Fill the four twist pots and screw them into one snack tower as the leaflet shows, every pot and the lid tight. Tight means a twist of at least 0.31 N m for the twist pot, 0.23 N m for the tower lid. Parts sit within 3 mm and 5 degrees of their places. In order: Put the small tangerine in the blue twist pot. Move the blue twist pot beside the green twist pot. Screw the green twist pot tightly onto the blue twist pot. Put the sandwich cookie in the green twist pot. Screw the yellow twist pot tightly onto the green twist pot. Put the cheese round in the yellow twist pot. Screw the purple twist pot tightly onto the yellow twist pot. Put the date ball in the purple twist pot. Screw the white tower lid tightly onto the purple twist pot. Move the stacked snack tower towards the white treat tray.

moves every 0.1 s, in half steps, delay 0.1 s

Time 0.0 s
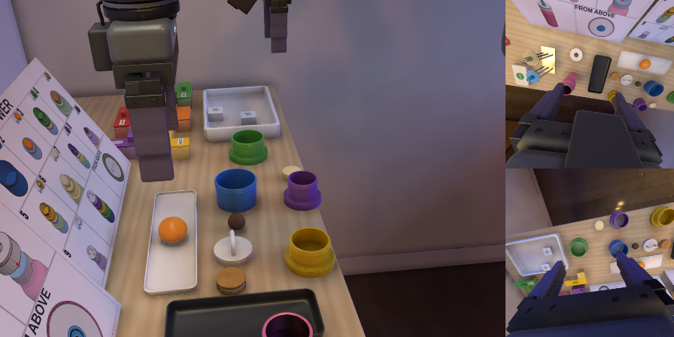C530 R513571491500600501510501401094e568478536 L479560358501600500490501600094e551487339

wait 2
R500500503500498500500
R500500506498494501500
R498502510500492503500
R498502515500490503500
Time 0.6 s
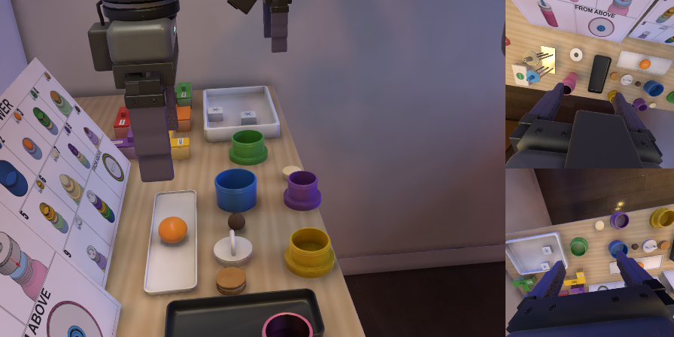C530 R512571492499600501514501401094e569478537 L479560358501600500490501600094e551487339

R497502518498486504500
R499504520498482504500
R500506524500478506500
R498506528500476506500
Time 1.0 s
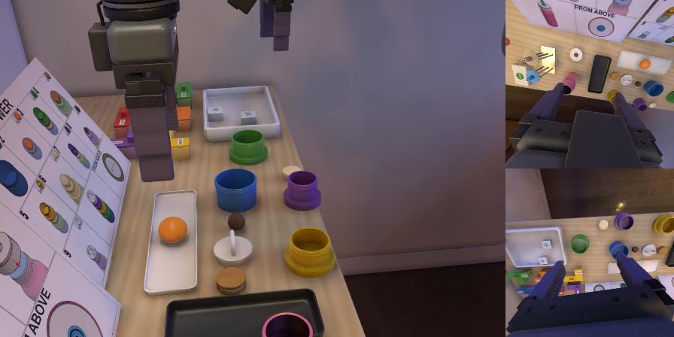C530 R512572497496600499527501404094e572480541 L479560358501600500490501600094e551487339

R499506530500474506500e523504517
R499508530499470508500
R501512531499466508500
R501514531499464508500
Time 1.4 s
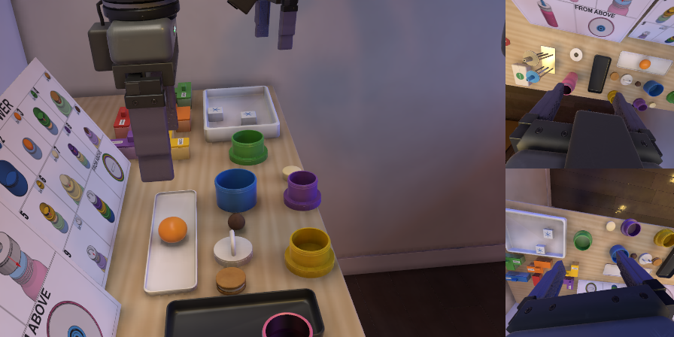C530 R512574502491600498546502411094e576481544 L479560358501600500490500600094e551487339

R502516530501462510500
R504518529502460511500e531518526
R505522527502456511500
R504524523502454511500
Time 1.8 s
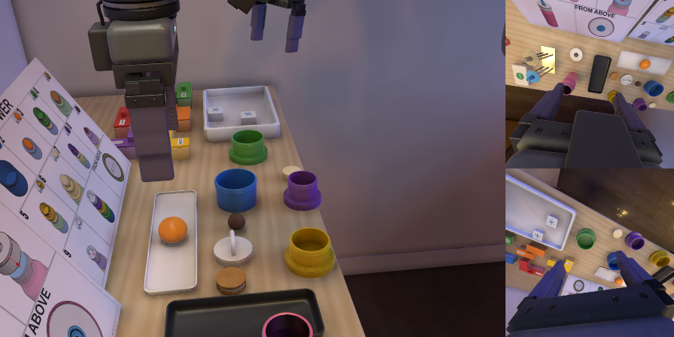C530 R512577509485599494570507429094e582486551 L479560358501600500490500600094e551487339

R506526519502452511500
R506528513502450514500
R505532509503448516500
R507534505506444516500
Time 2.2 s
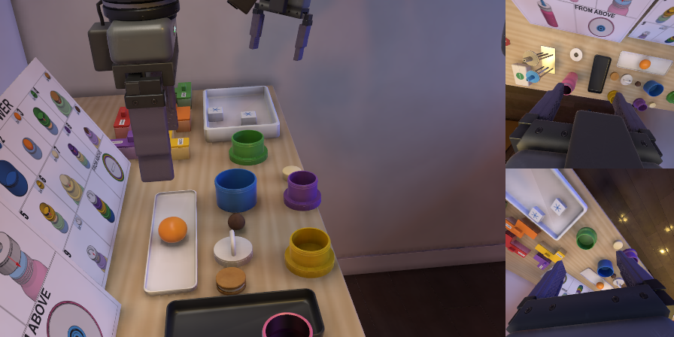C530 R513584513478597488591516461094e589494557 L479560358501600500490500600094e551487339

R506534498504444517500
R506534489506444519500
R506536482507442520500
R503536476507440520500e513550515
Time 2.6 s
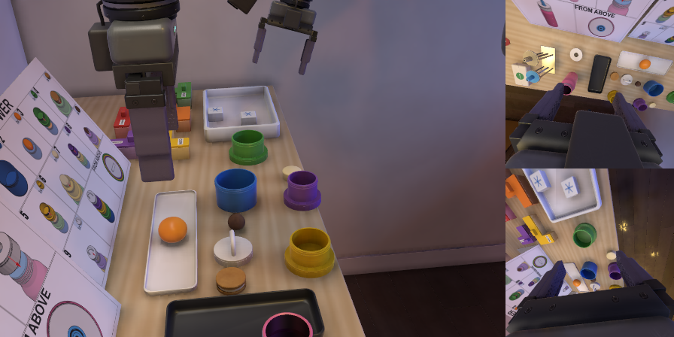C530 R515592511471593480594532509094e595506563 L479560358501600500490500600094e551487339

R502536469508440522500e510560515
R503534460510440523500e508558512
R503530455510440526500e504554507
R502528451510440526500
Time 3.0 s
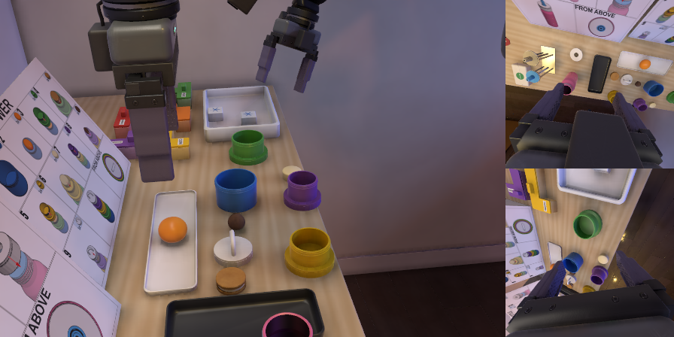C530 R515599504466590472577543547094e596516565 L479560358502600500490501600094e551488339

R501526446511440528500
R503526442511442528500
R501518438511442528500
R502516435512444529500e485556495
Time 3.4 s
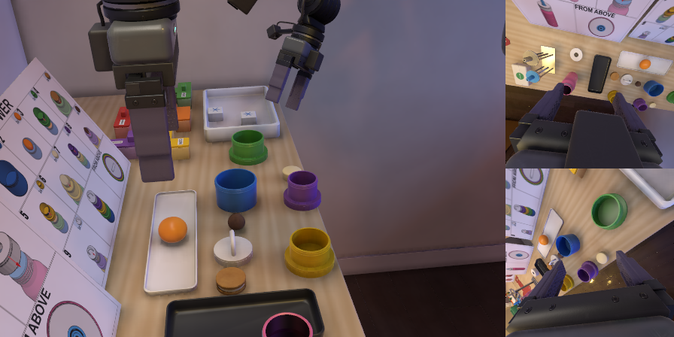C530 R515605492462585463537550578094e596527566 L479560358502600500490501600094e551487339

R502514435512446529500
R502508435513446531500
R506508434512450529500e481536490
R506506437511452531500
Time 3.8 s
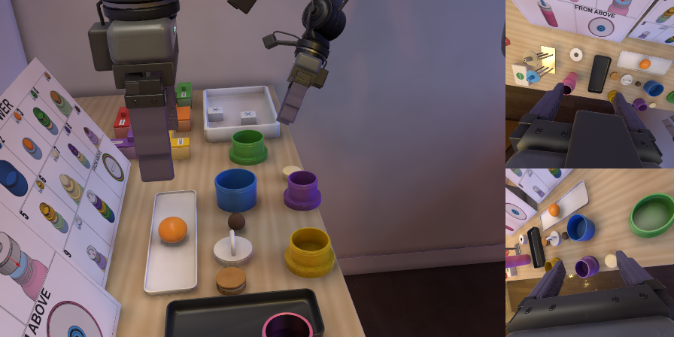C530 R516607477461580455490545589094e592540564 L479560358501600500490501600094e551487339

R506502439512454529500e480528489
R510500441511456528500
R507498444510460526500e480526489
R509500450511464525500
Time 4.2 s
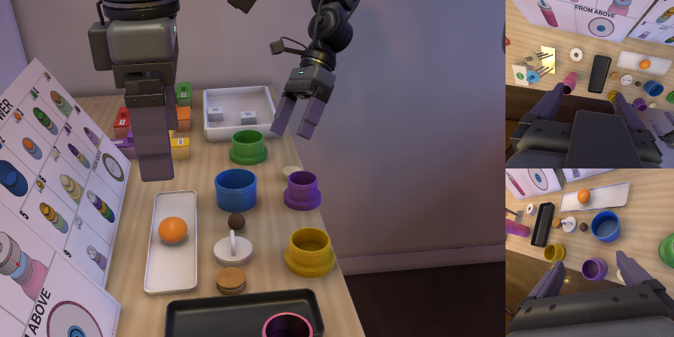C530 R518608463461576448451531582094e587546561 L479560358501600500490501600094e551487339

R509496452510466523500e480520489
R507496457508470522500
R507494462507474520500
R508496467506476516500e485510492
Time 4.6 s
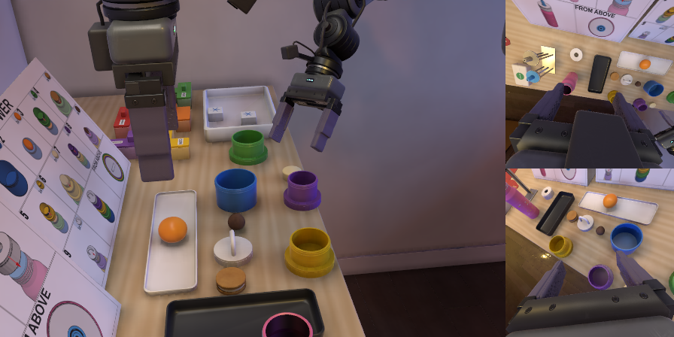C530 R520607452461572443426512566094e582553558 L479560358501600500490501600094e551487339

R508496472505480515500
R506496476503484513500
R506498482504488510500
R502498487504490507500
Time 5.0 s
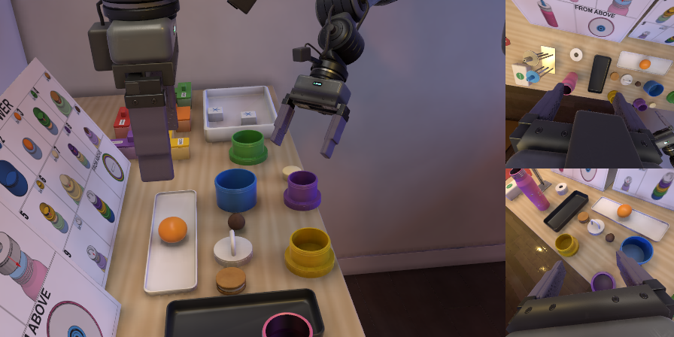C530 R521606446461571441417502556094e580555556 L479560358501600500490501600094e551487339

R502498493
hold
R502500499500500500500
hold
hold
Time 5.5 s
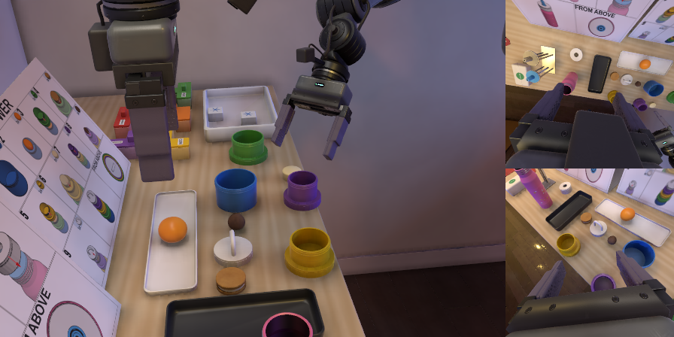C530 R521606445462571440416501554094e579555556 L479560358501600500490501600094e551487339

hold
B501497495
B502489483
R498500504 B504480467
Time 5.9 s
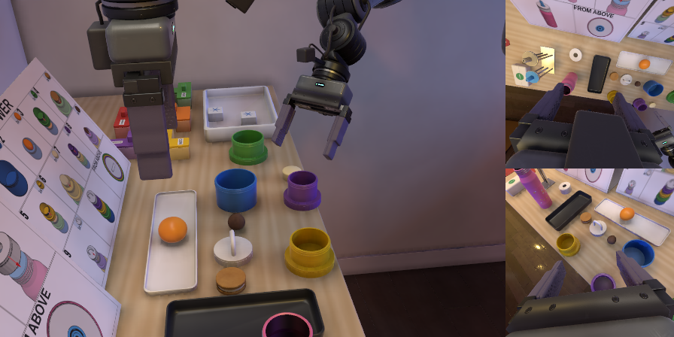C530 R521606448461570441417501556094e581555559 L477560362501600499492501600094e548487342

B505471453
B506464443
B507459436
B507458432
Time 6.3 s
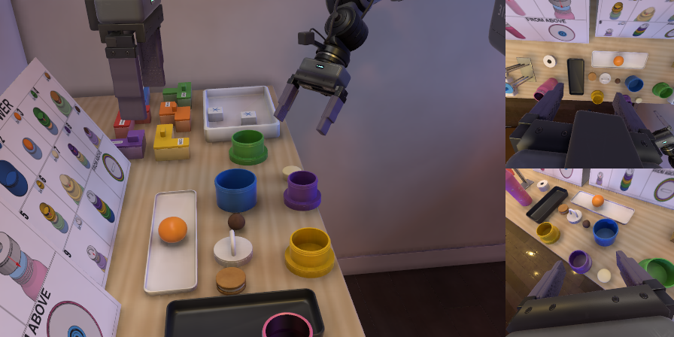C530 R524606482451571449428501569094e602555579 L466560404501600499509501600094e532487372

B507459432
B507461437
B506466445
B505473456
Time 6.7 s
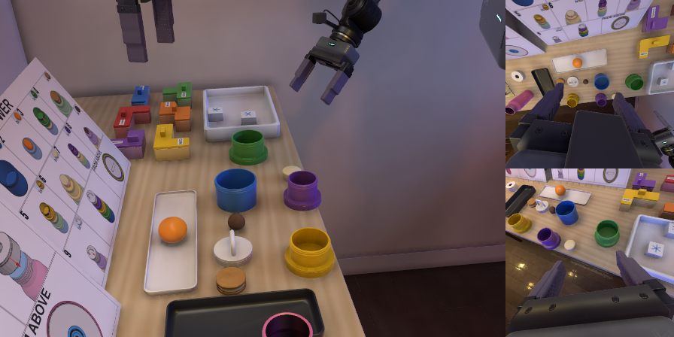C530 R532606515443571458441501581094e623555595 L462560449501600499527501596094e522487401

B503481469
B502491484
hold
hold
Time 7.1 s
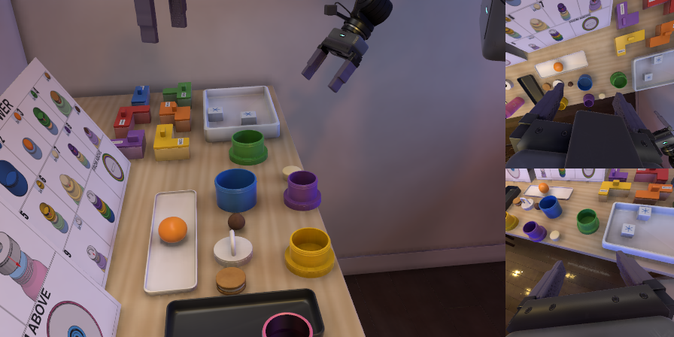C530 R538606529440571463448501586094e638555603 L463560469501600499535501594094e518487421

hold
hold
hold
hold
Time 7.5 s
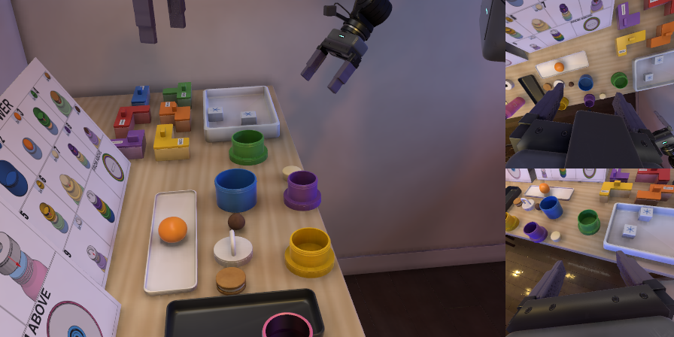C530 R538606528440571463448501585094e638555603 L462560468501600499534501594094e518487420

L500502497
L499508487
L499518474500502500497e502490472
L497534457500504500500e503486458
L497548444500504500495
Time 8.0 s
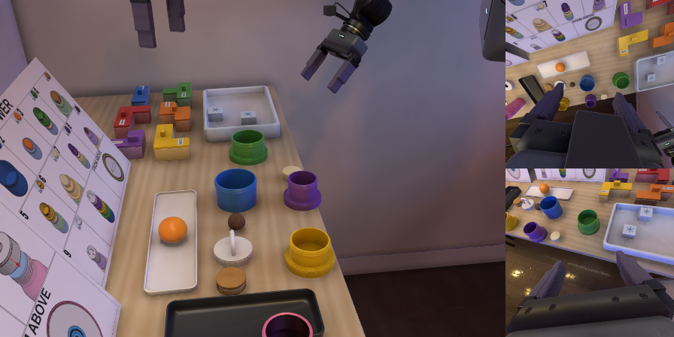C530 R538606528440571463448501585094e638555603 L462562465501600499535501594094e518486417

L501560438500506500505
L503566434500506500490e491520431
L505570435500506500497
L503572439500506500495
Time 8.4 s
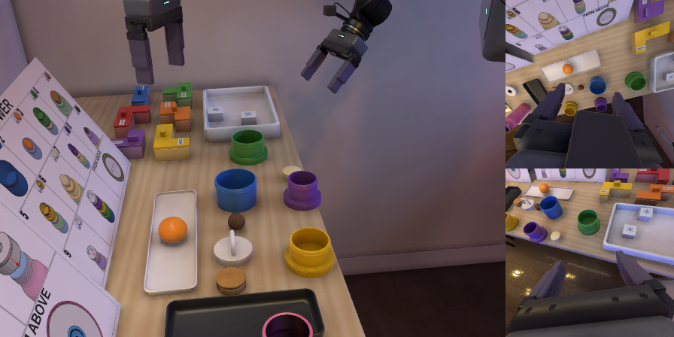C530 R538606528440571463448501585094e638555603 L462574452501600499539501592089e517489403

L502576445500506500500
L502578448500506500490e489548451
L502576453500506500495
L500574457500506500500e490554461
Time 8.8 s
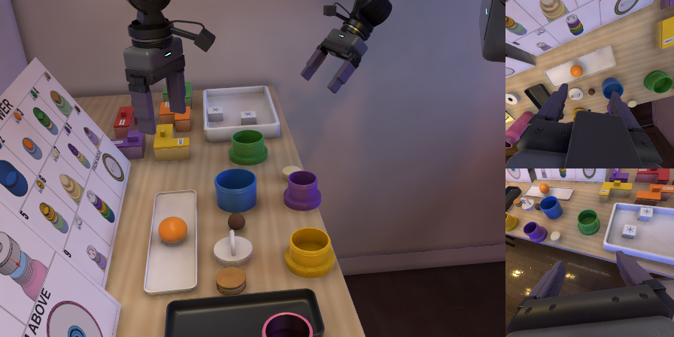C530 R538606528440571463448501585094e638555603 L463594438501600499543501590078e514500389

L500578463
L502584466501504502500e493560471
L505578472501506502495
L504570478500504500494e495548485
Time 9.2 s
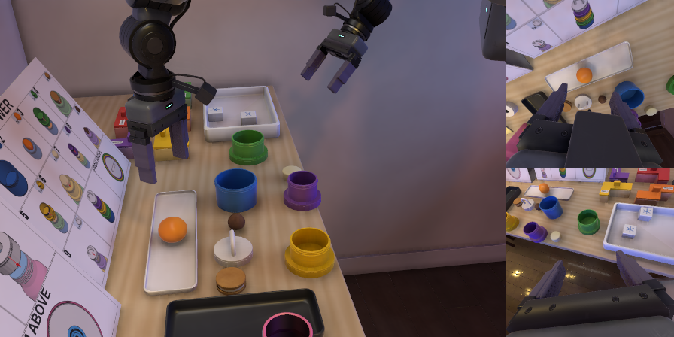C530 R538606528440571463448501585094e638555603 L463609431501600499547500589081e512510384

L501552489500502500500
L500538494500502500504
L500518497
L502506499
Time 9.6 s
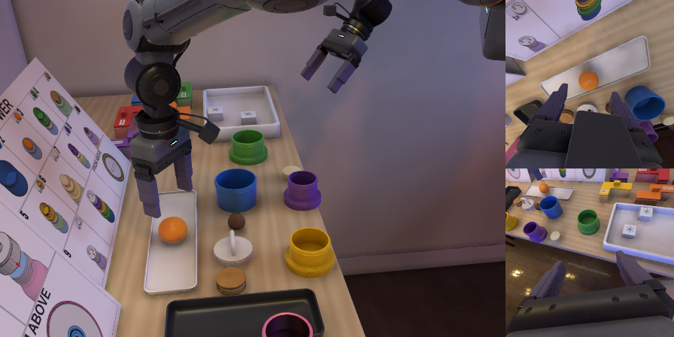C530 R538606528440571463448501585094e638555603 L463622427501600499549500587075e512518382

hold
L500500500
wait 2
L500508500500500500503
L500518500500500500496
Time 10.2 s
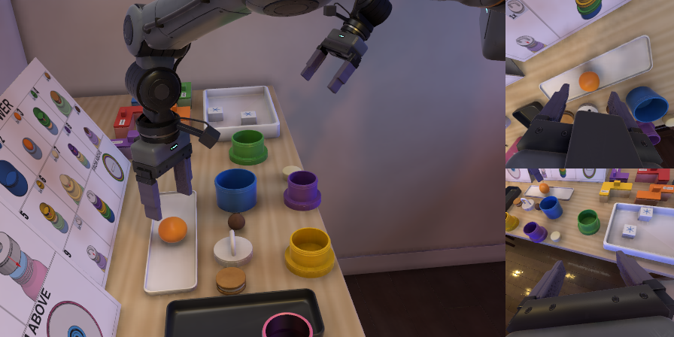C530 R538606528440571463448501585094e638555603 L463622427501600499549500587075e512518382

L500530500
L497540500500500500493
L497546500
L497544500
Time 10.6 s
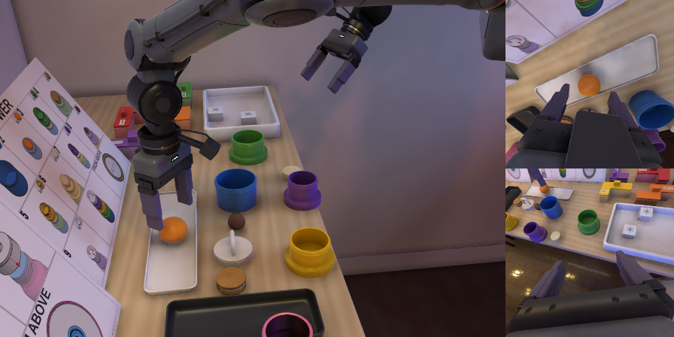C530 R538606528440571463448501585094e638555603 L463629427501600499549500587068e511522383

L497534497
L499522498
L498510501
L498504501501500502503
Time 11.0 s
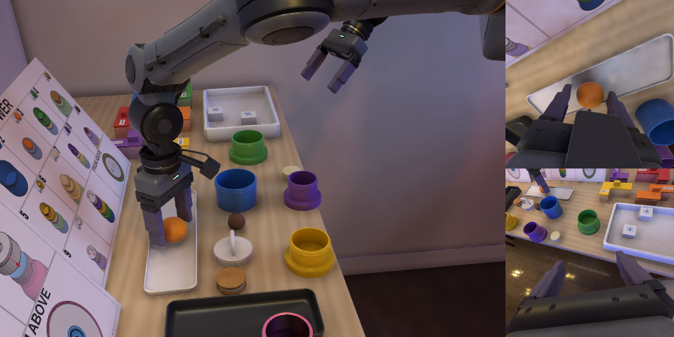C530 R538606528440571463448501585094e638555603 L463637427501600499549500587068e510527385

L500500500
hold
hold
L500500500500500500496
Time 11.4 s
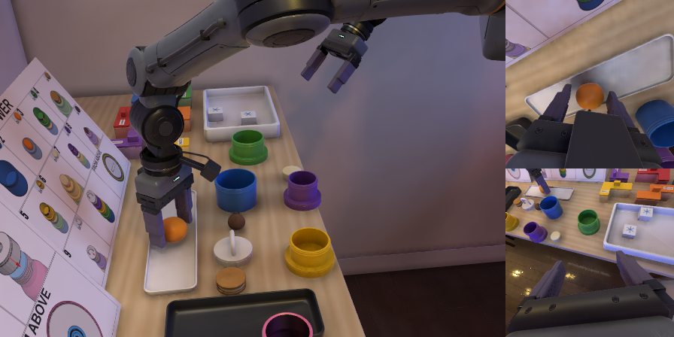C530 R538606528440571463448501585094e638555603 L463637427501600499549500587070e510527385

hold
hold
L500500500499500498508
hold
L500500500500500500497
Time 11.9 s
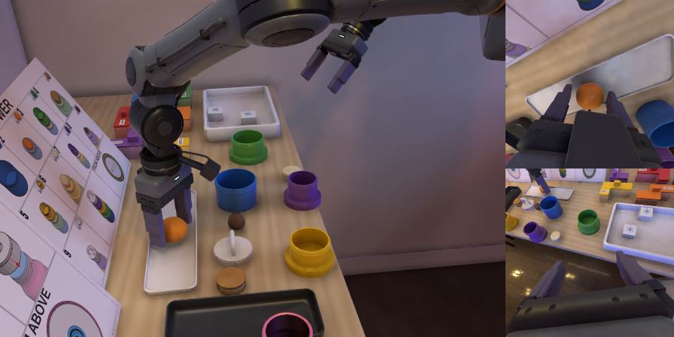C530 R538606528440571463448501585094e638555603 L463637427501600499549500587066e510527385

hold
hold
L498500501500500500497
L500500500500500500497
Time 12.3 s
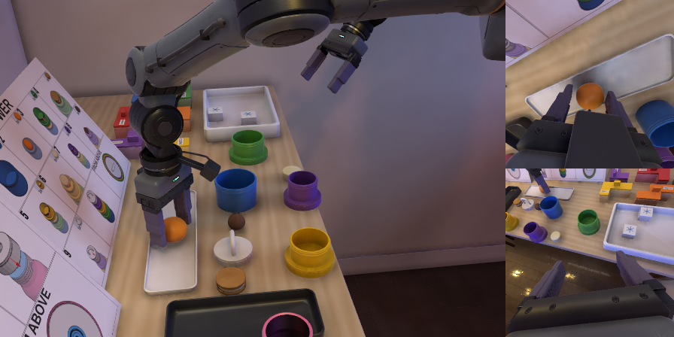C530 R538606528440571463448501585094e638555603 L463637427501600499549500587063e510527385

hold
L500500500
L498500501500500500508
L500500500500500500497
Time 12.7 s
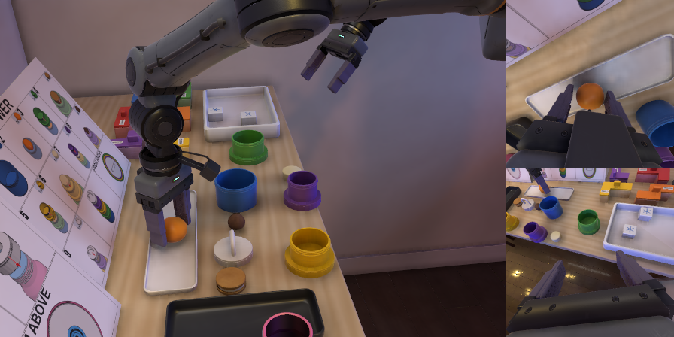C530 R538606528440571463448501585094e638555603 L463637427501600499549500587060e510527385

hold
L500500500
hold
L500500500500500500497
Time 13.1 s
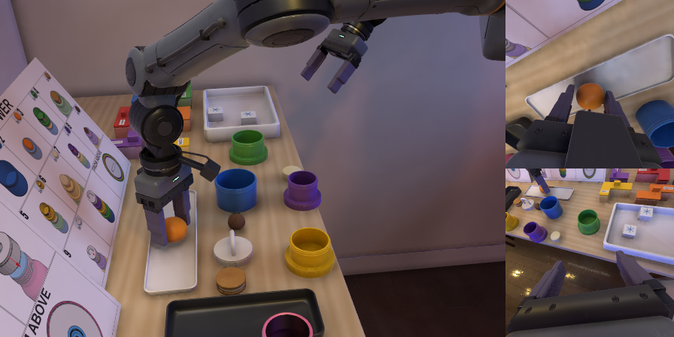C530 R538606528440571463448501585094e638555603 L463637427501600499549500587057e510527385

L500500500
L500500500500500500497
hold
L500500500500500500497
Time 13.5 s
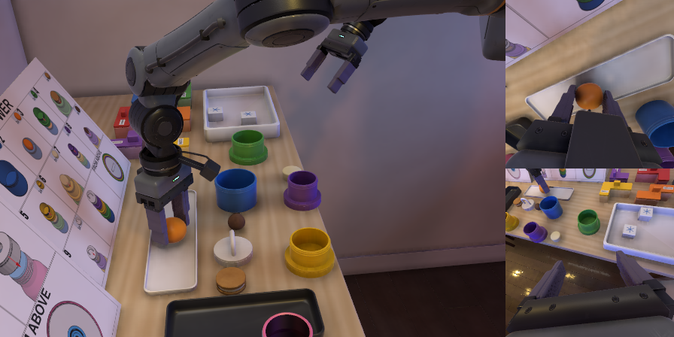C530 R538606528440571463448501585094e638555603 L463637427501600499549500587051e510527385

hold
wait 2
L500488500
L498474501
L501458504e502472493
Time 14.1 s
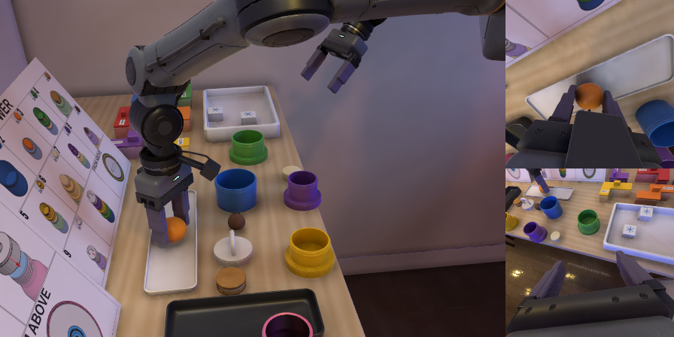C530 R538606528440571463448501585094e638555603 L463636427501600499549500587051e510526385

L509448508
L514448517
L521454524
L535458541500502500500
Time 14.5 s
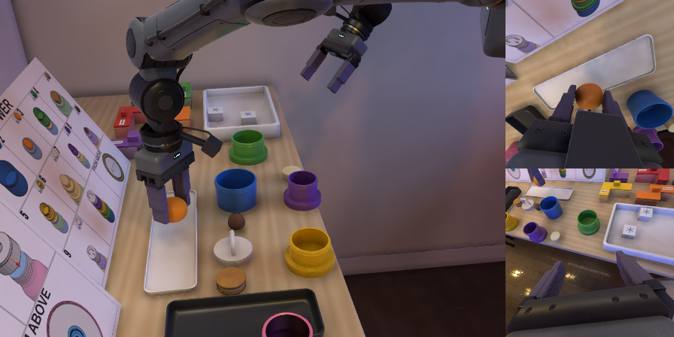C530 R538606528440570463448501585094e638554603 L464626429501600499549500587051e511520383

L547466551e502476509
L553476555500502500500
L553484555
L554494559500504500500
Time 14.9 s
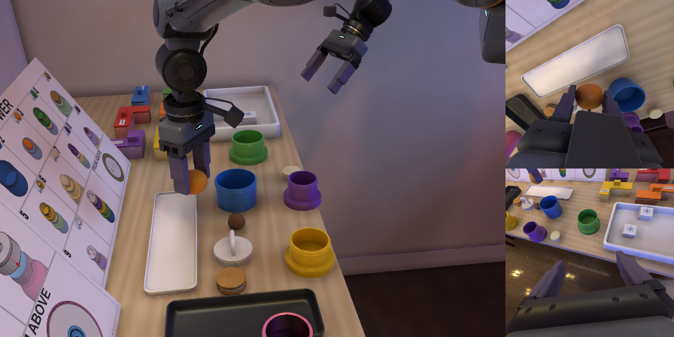C530 R538606528440570463448501585094e638556603 L476618441500600499550501587051e511515385

L558506561
L554512556
L544514547500502497500e490504535
L525518529
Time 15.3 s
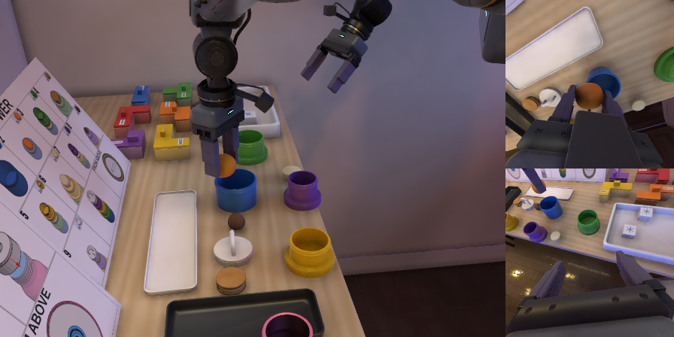C530 R538606528440571463448501585094e638556603 L486619452500600499551501586051e510517390

L509524513500500500500
L505530503
L503530500
L500526500
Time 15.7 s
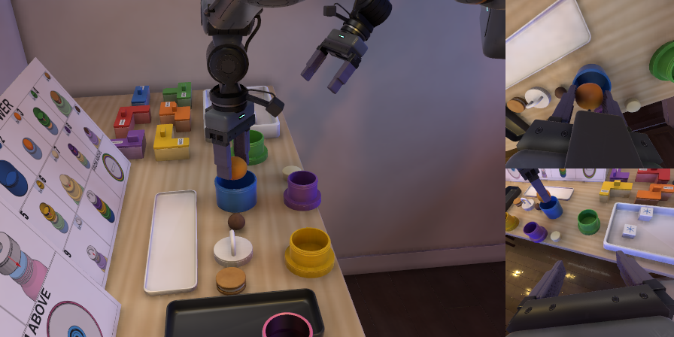C530 R538606528440571463448501585094e638555603 L490625457501600498552501585051e508520395

L500518500
L500508500
hold
L500500500
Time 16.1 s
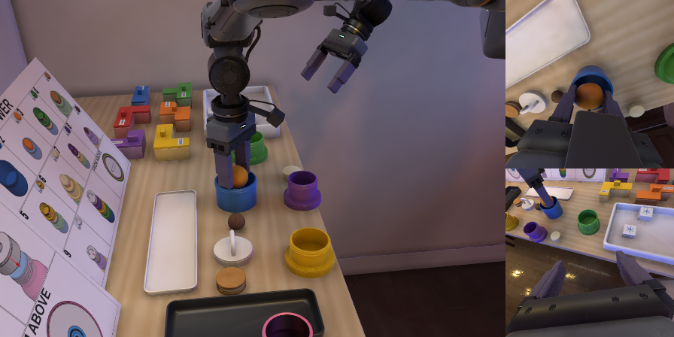C530 R538606528440571463448501585094e638555603 L490628457501600499552501585051e508522395

hold
L500500500500500500512
hold
hold
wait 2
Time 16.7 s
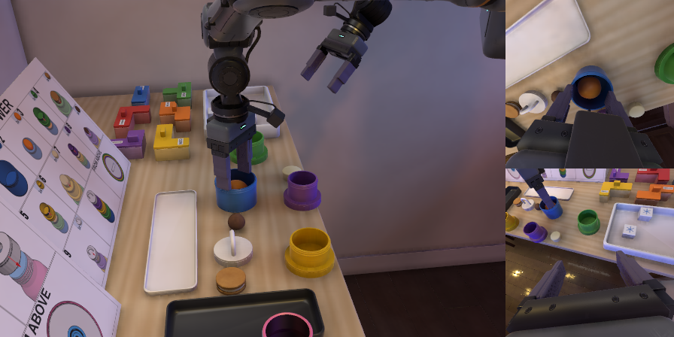C530 R538606528440571463448501585094e638555603 L490628457501600499552501585063e508522395

hold
Re498508501 L502492511500500500507
L502482527500500500519
L505478549
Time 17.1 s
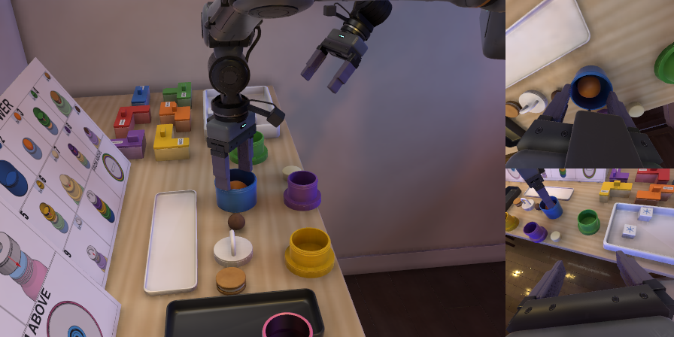C530 R538606528440571463448501585094e638556603 L491627458501600499552501585076e508522397

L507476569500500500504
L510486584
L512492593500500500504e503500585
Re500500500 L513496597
